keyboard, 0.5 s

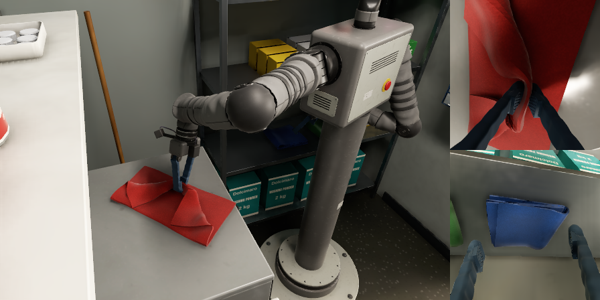R 414 895 1415, -31 88 36, -76 0 -65, 124. L -139 701 748, -15 94 -31, 49 34 80, 4. Camera 1037, 0 60 80, 100 0 0

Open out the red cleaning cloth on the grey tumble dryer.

L> a4 r34 s1 q2 z41
